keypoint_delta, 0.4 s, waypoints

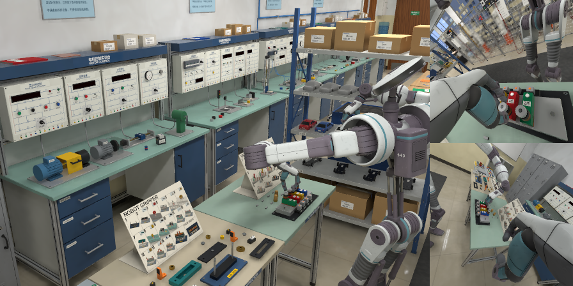R 882 785 2517, 0 100 0, -93 0 -36, 22, tips 24 29 133, 25 88 135, 9 54 92. L 441 1054 2154, 0 100 0, -100 0 -6, 23, tips 21 -34 154, 34 -78 155, 9 -79 155. Base. Camera 1169, 0 34 94, 100 0 0

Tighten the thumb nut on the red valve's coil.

R500500500504500502496500498t500500500i500500500m500499500 L500500500522500501478500499t502483495i498513497m499510497 B500500500
